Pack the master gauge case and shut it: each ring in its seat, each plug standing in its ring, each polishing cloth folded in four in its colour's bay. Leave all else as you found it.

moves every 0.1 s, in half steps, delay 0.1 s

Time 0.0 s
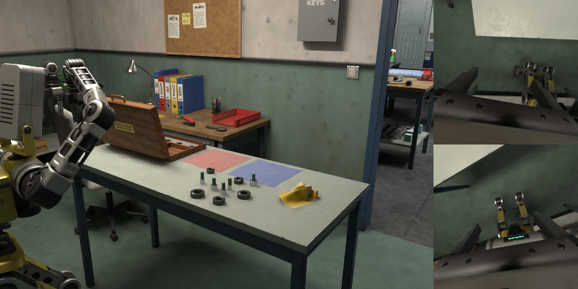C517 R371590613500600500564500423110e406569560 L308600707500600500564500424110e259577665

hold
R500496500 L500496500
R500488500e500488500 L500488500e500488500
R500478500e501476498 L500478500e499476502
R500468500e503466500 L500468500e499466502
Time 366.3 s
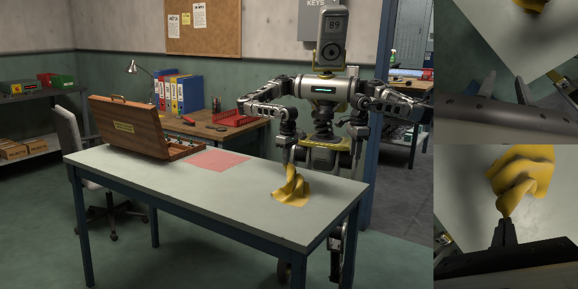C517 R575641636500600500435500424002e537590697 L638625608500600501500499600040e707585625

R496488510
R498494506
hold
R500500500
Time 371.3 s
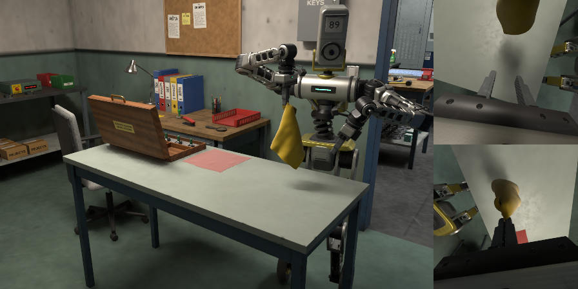C517 R575580648501600500436500423002e536544706 L620622617460588524552500585040e708592626

hold
hold
hold
hold
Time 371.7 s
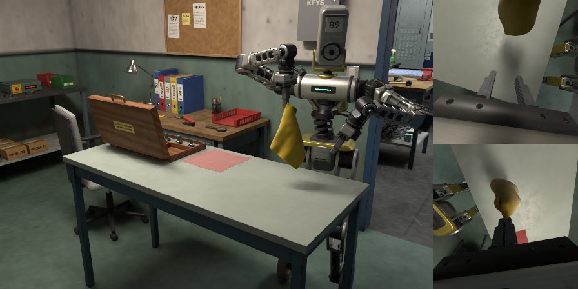C517 R575580648501600500436500423002e536544706 L620622617460588524552500585040e708592626

hold
hold
hold
R503500500500508500500
R506498500500518500500
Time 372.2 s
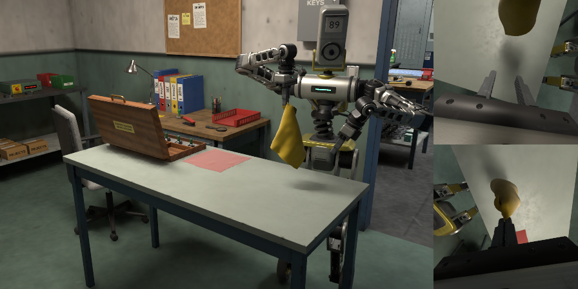C517 R575580648501600500435500424002e536544706 L620622617460588524552500585040e708592626

R507498501500524500500
R508498499500528500500
R510500501500532500500
R510502501500534500500
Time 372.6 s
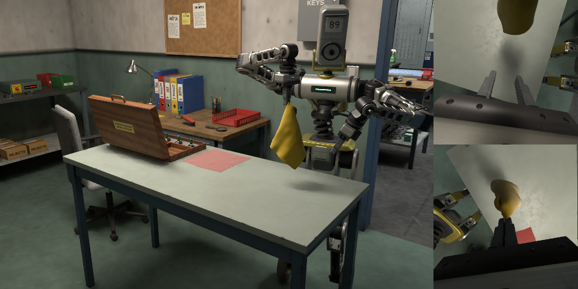C517 R577580648501600500422500438002e537543706 L620622617460589524552500585040e708592626

R511502502500532500500
R511500502500532500500e509488502
R511500502500534500500e509486502
R511498499500534500500
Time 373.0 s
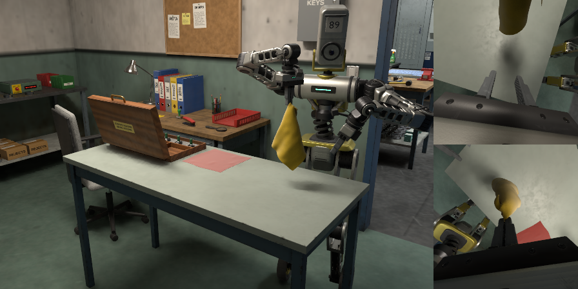C517 R579581648500600500410500457002e538541706 L620622617460589524552500585040e708592626

R510498501500534500500
R508498499500534500500
R510498501500534500500
R513498500498534499500
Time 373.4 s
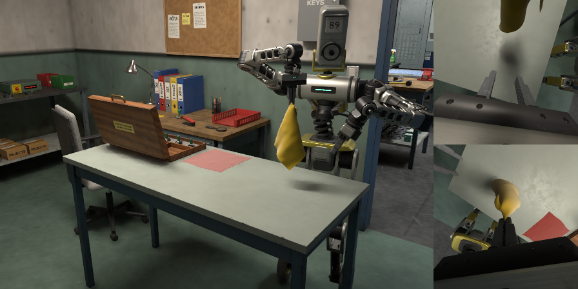C517 R581580648500600500401500485002e540539705 L620622617460589524552500585040e708592626

R513500500498532499500
R511500502500532500500
R510500504500534500500e509486502
R510500501500534500500e509484502
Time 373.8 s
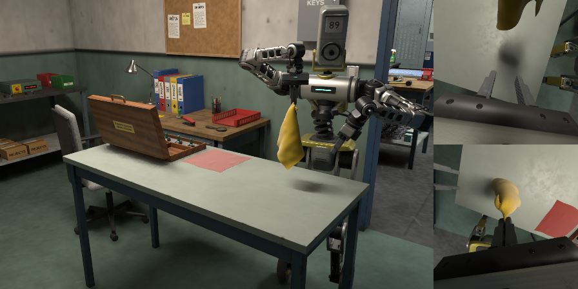C517 R584580648500600499401500511002e541537706 L620622617460588524552500585040e708592626

R510500501500532500500e508488499
R510500501501532498500e508492499
R511502502500534500500
R511502502500534500500
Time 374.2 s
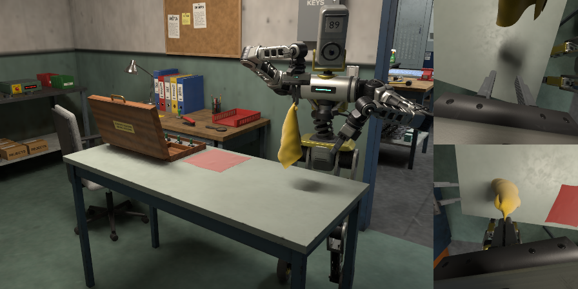C517 R586580649500600500406501535002e543535706 L620622617460589524552500585040e708593626

R511502502500534500500
R513500500500534500500
R513500500500534500500
R510502501498532499500
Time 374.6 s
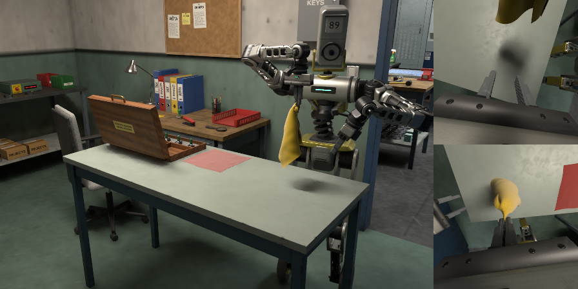C517 R588580649500600500417500556002e544534706 L620622617460589524552500585040e708592626

R510502501498532499500
R509500502501534498500e510486504
R511500502501534498500
R513500500500534500500
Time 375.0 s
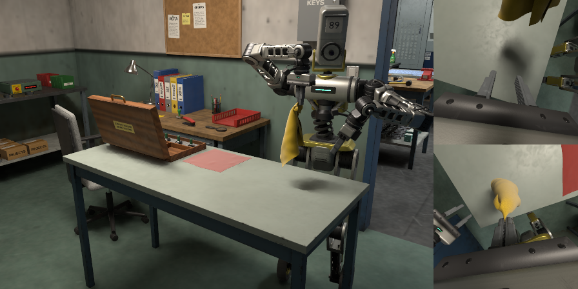C517 R591581649501600499436501577002e547531706 L620622617460588524552500585040e708592626

R511500499500534500500
R510500501500532500500
R511502502500532500500
R510502504500534500500
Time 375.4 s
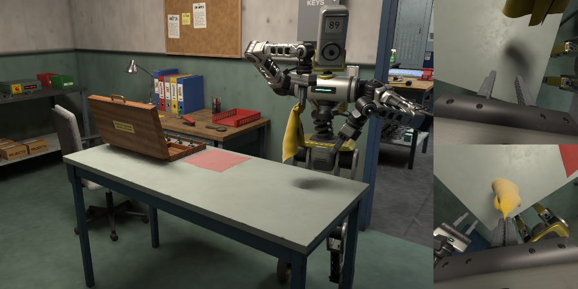C517 R593581649501600499455501589002e548529706 L620622617460588524552500585040e708592626

R509500502500530500500
R509500502500526500500e511486502
R507502501500520500500e510488504
R506502500500514500500
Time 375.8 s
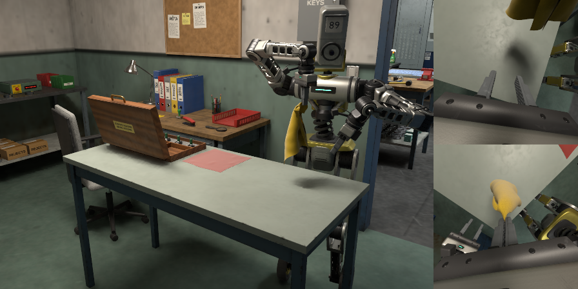C517 R596581650500600499479501598002e551526707 L620622617460588524552500585040e708592626

R501500498500508500500
hold
R500500500
hold
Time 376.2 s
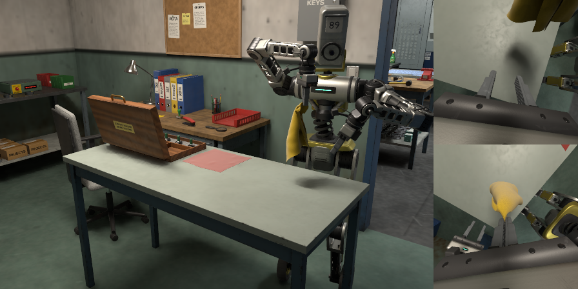C517 R596581650500600499484501599002e551526707 L620622617460588524552500585040e708592626

hold
hold
hold
hold
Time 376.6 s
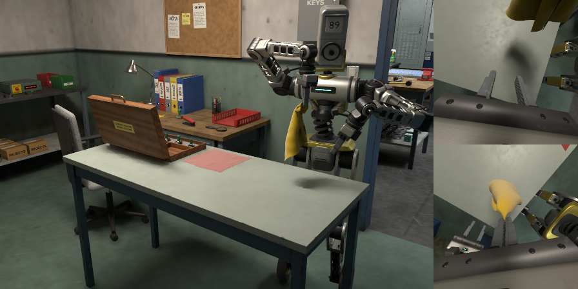C517 R596581650500600499484501599002e551526707 L620622617460588524552500585040e708592626

hold
hold
hold
hold
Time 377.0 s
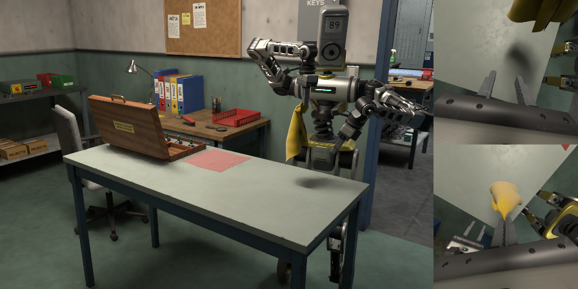C517 R596581650500600499484501599002e551526707 L620622617460588524552500585040e708592626

hold
hold
hold
R490504505
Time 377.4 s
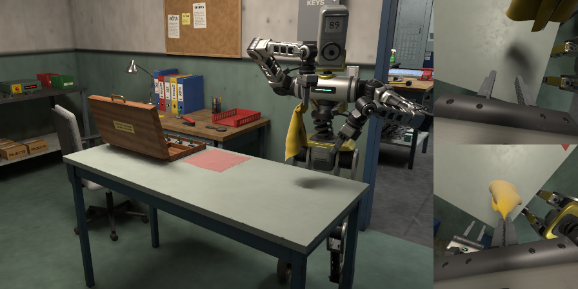C517 R596581650500600499484501599002e551526707 L620622617460588524552500585040e708592626

R478510510
R467518514
R462524517
R457526519
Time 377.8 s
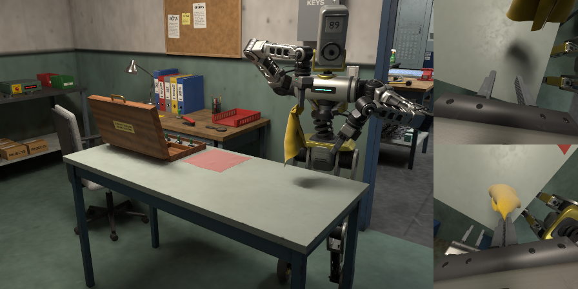C517 R590585653500600499484501599002e545528710 L620622617460588524552500585040e708592626

R455528519502500501500
R456528520
R456530520e471512528
R459532520e472512526
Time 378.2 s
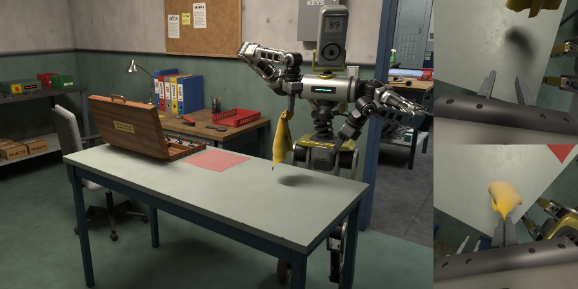C517 R580591657500600500484500599002e538532716 L620622617460588524552500585040e708592626

R463532518e473516525
R463532518e475518523
R462532517e475518523
R463532518e476518522
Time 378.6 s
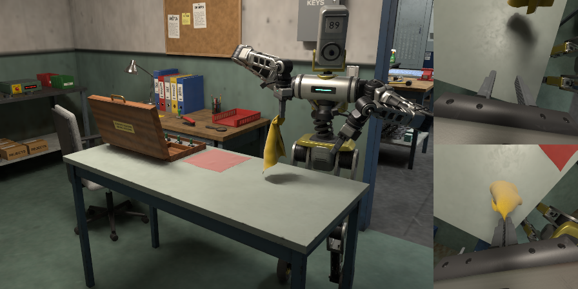C517 R571598661500600500484500599002e532535721 L620622617460588524552500585040e708592626

R464534517e478520523 L497502503
R464534517e478520523 L489504509498504496500
R462534517e479520524 L481506516495506493500
R460536519 L475506520494508492500
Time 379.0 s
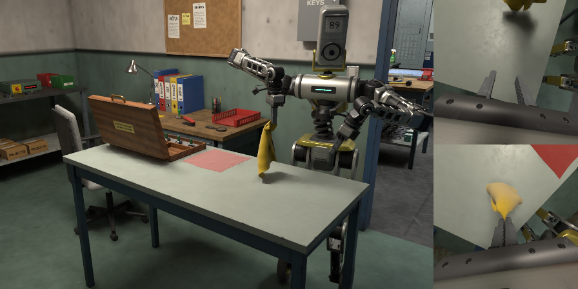C517 R563606665500600500483500599002e527540726 L618623619463590523554500584040e705592626

R462536520 L472508523492508491500
R465534520 L472506523491508489500
R466534518 L473506525491508489500
R464534517 L475508523492508491500
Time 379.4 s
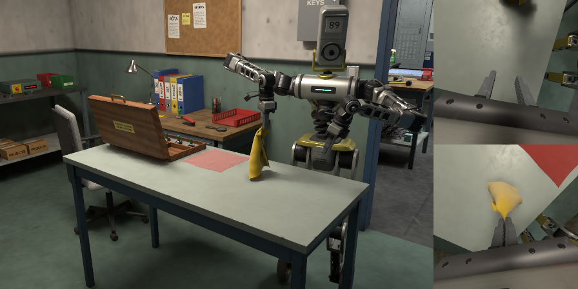C517 R555614669500600500484500599002e523545732 L612624625471594520559501581040e697592624

R463534516 L473508522491510492500
R460534516 L473508525492510491500
R459534514 L474508527492508491500
R459534514 L475508526492508491500
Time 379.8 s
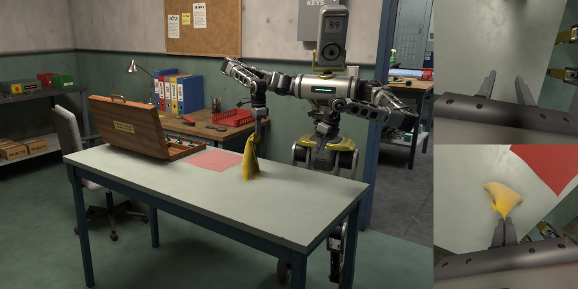C517 R548621672500600500483500599002e520549736 L607626629478596516564502577040e690591623

R460534516e486534525 L475506523491508489500
R460534519 L475506523491508489500
R462534520 L473506525491508492500
R465534520 L473506525492508491500
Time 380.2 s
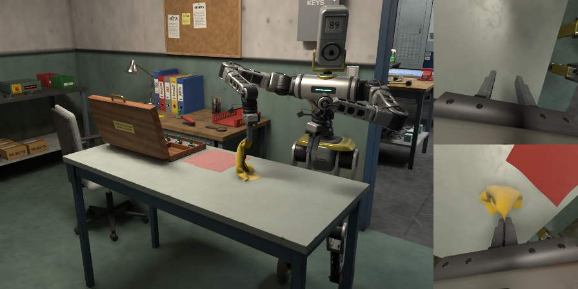C517 R538629676500600500484500599002e517557743 L600628635487599510570502572040e677590623

R466534518e492534525 L473506522492510491500
R464534517 L473506522492510491500e454486508
R464534517 L472506521492508491500
R467530517 L476506519491508492500
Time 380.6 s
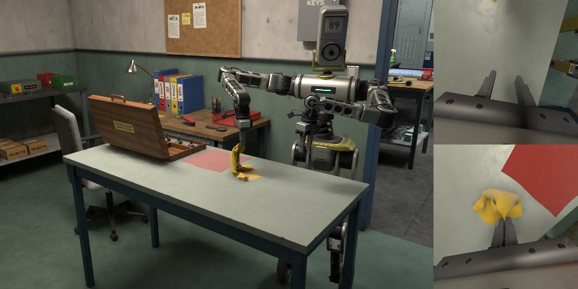C517 R530637680500600500484500599002e515563748 L594629640495600505574500567040e667587625

R471528515 L480508517492506493500
R475520510 L484504515497504495500
R485514508 L488502511498504496500
R493508505 L495502506
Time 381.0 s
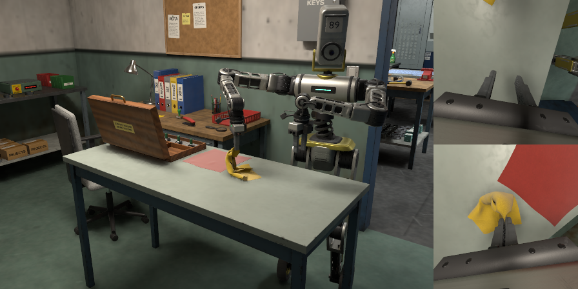C517 R525642682500600500483500599002e515565751 L591630643500600501577499564040e660587627

hold
hold
hold
R498500499500498500500
R495498496500492500500
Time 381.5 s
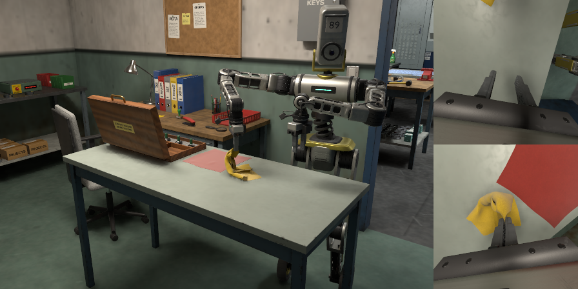C517 R525642683500600500483500599002e515565751 L591630644500600501577499564040e660587627

R494498492500486500500
R494498489500480500500
R490498487500474500500
R487496484500470500500
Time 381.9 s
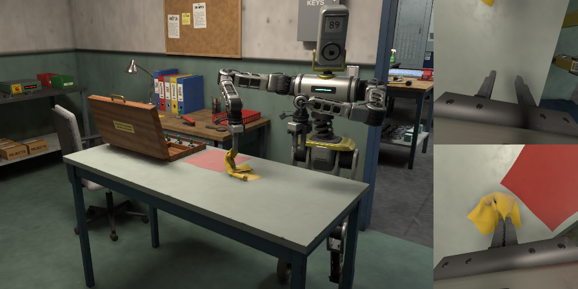C517 R523642681500600500474500596002e515565750 L591630644500600501577499564040e660587627

R487496484500468500500
R485496484500468500500
R485498484500468500500 L497500500498500499503
R486496483500470500500 L489502506498506499500
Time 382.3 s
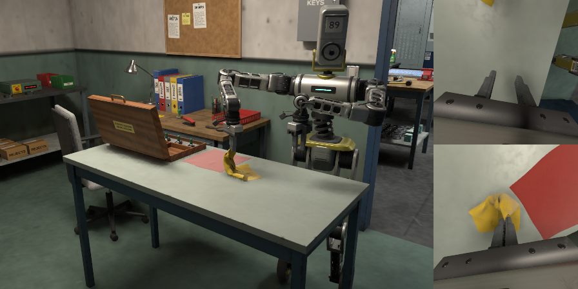C517 R520641677500600500449500586002e515565746 L591630643500600501577499564042e660587627

R486496483500470500500 L481506516500510500495
R486496483500468500500 L472506521500514500500
R487498484500468500500 L465508522500518500500
R487496484500470500500e502494483 L462510523499518502500
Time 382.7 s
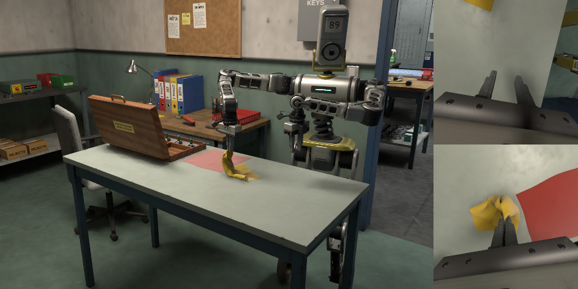C517 R517640673500600500430500571002e515565742 L586631647501600500582499557038e653587630

R487496484500470500500e503492484 L463514524499518502500
R487496484499468502500 L466514524500518500500
R487496484499468502500 L466512521500518500500
R487496484500468500500 L462508523500518500503
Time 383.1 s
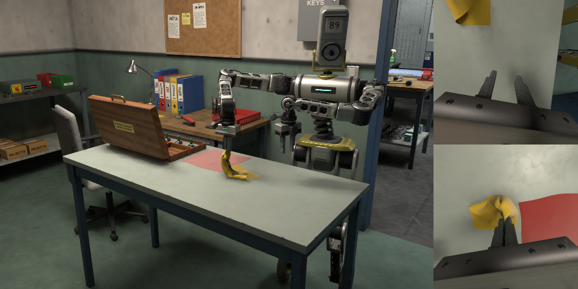C517 R514639670500600500415500553002e516565739 L578634652501600500590499545038e646587635

R487498484500468500500 L461508527500516500500
R486498483500470500500 L461510527499516502495
R486498483500470500500 L463510524499518502493
R486496483500468500500 L466510524500518500500
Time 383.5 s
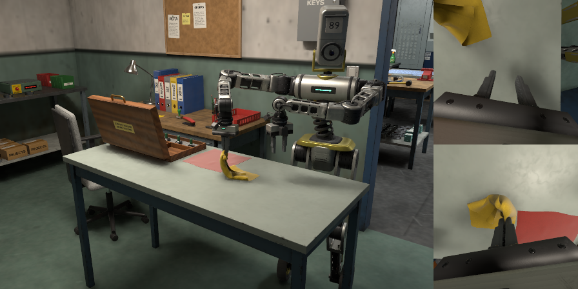C517 R512639667500600500406500534002e516565736 L570636657501600500594500534038e640587639

R489496482500468500500 L466508524502518501500
R487496484500470500500 L465508525502518501500
R486496485499470502500e503496484 L466510524500518500500
R489496485499472502500 L469510521499516502500
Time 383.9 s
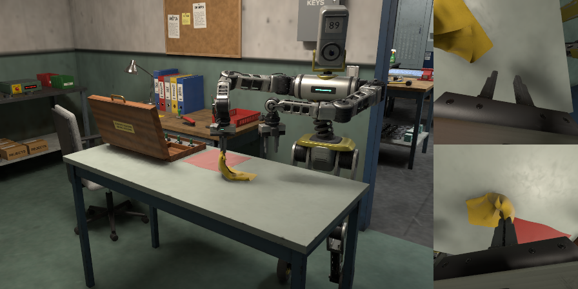C517 R508638662501600500400501508002e517566732 L562638663500600500598500519034e631587648

R490498487500476500500 L470508516499514502500
R492500491500480500500 L475506513500510500500
R494500492500486500500 L484504510500508500500
R497500497500494500500 L490502505
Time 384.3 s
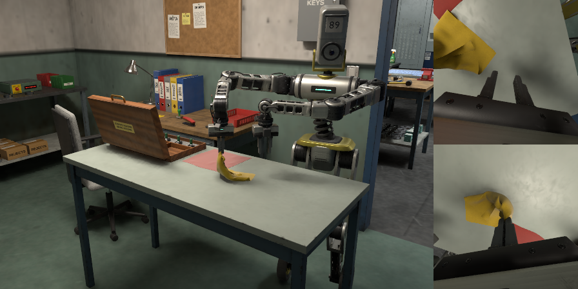C517 R507637660500600500400500491002e518566729 L556640666500600500599500510034e627586653

R500500500500498500500
R500500500
hold
hold
L500504500502492501500
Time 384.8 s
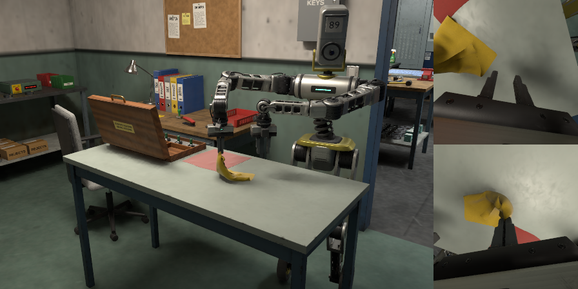C517 R506637660500600500401500488002e518566729 L555640666500600500600500508034e626586654

L497508500505484504500
L493510499508476507500
L490510499508472507503
L489512498508468507500
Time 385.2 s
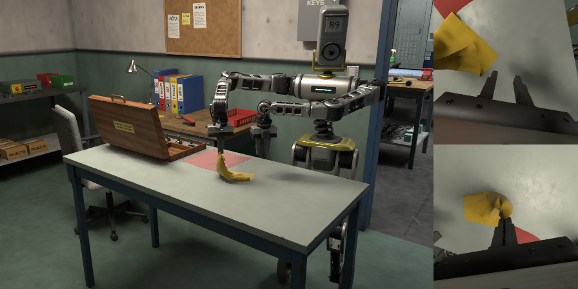C517 R506637660500600500401500488002e518566729 L554642666497600503598503522034e627589653

L489512498509466508496e507508492
L489512498509466508500e508508491
L489512501509466508497
L489514501510466506500
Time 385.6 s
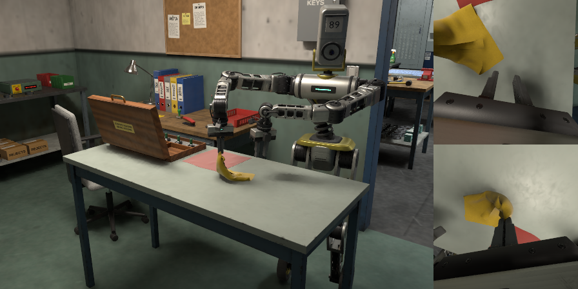C517 R506637660500600500401500488002e518566729 L551645666490599508589506546029e629591652

L489512501512468508500
L490512499509468508500
L490514499509466508496
L489514501509466508500
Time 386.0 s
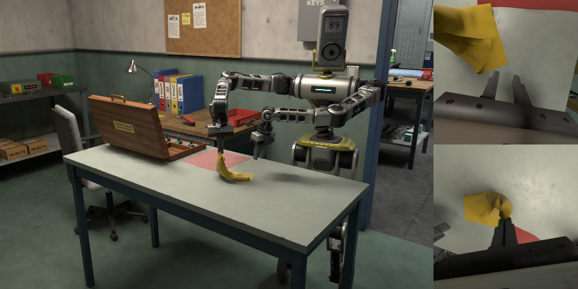C517 R506637660500600500401500488002e518566729 L549647666481598512574506567025e631595650

L489514501509466508500
L487514500509466508500
L487516497509466508496
L487518497509466508500
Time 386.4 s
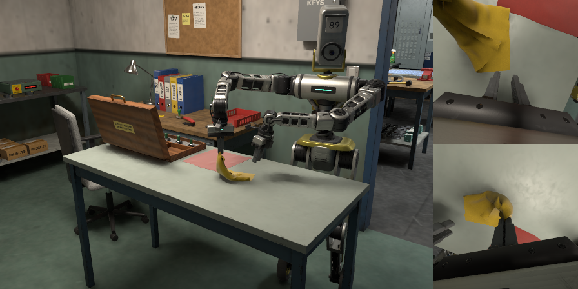C517 R506637660500600500401500488002e518566729 L546651666472595513553504585021e633599650

L485522495508466507500
L480528496506466505500
L476534498506468505500e491510516
L476538498505474504500
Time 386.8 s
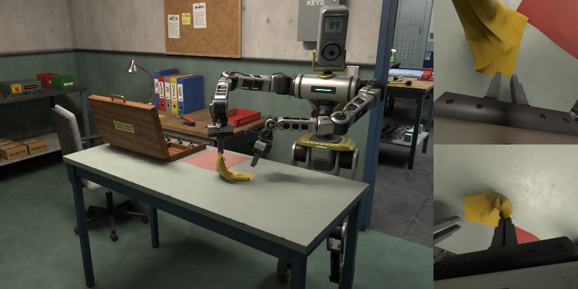C517 R506637660500600500401500488002e518566729 L542656665465593510529501596021e633603652

L479538497500482503500
L482530500499488502500
L489520498500490500500
L494510498
